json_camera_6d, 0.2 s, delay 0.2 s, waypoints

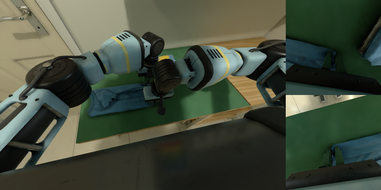R 51 33 467, -9 44 90, -98 14 -16, 13. L 24 -65 527, -5 61 79, 98 -13 17, 13. Base. Camera 431, 0 -52 -85
{"right": {"position": [0.051, 0.033, 0.467], "rotation": [0.194, 0.889, -0.415, -0.977, 0.138, -0.161], "gripper": 0.013}, "left": {"position": [0.024, -0.065, 0.527], "rotation": [-0.209, -0.778, 0.592, 0.976, -0.133, 0.170], "gripper": 0.013}, "base": [0.000, 0.000, 0.000]}

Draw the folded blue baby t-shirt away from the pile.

{"right": {"position": [0.048, 0.034, 0.469], "rotation": [0.192, 0.887, -0.420, -0.978, 0.135, -0.162], "gripper": 0.008}, "left": {"position": [0.022, -0.064, 0.528], "rotation": [-0.210, -0.777, 0.594, 0.976, -0.136, 0.168], "gripper": 0.007}, "base": [0.000, -0.001, -0.001]}
